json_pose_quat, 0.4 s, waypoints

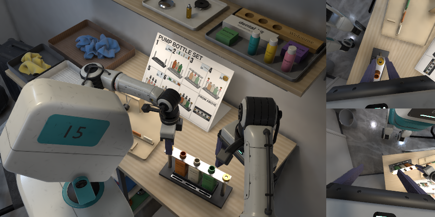R 396 -194 470, 0 0 -100, 0 100 0, 128. L 440 175 151, 0 -1 -100, 67 74 0, 35. Base. Camera 16 -464 1226, 35 57 -74, 84 -54 -1
{"right": {"position": [0.396, -0.194, 0.470], "rotation": [0.000, 0.001, 1.000, 0.000], "gripper": 0.128}, "left": {"position": [0.440, 0.175, 0.151], "rotation": [0.003, 0.358, 0.934, -0.002], "gripper": 0.035}, "base": [0.000, 0.000, 0.000]}

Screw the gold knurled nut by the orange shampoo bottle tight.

{"right": {"position": [0.396, -0.194, 0.471]}, "left": {"position": [0.439, 0.175, 0.151], "rotation": [0.004, -0.070, 0.998, 0.000]}}
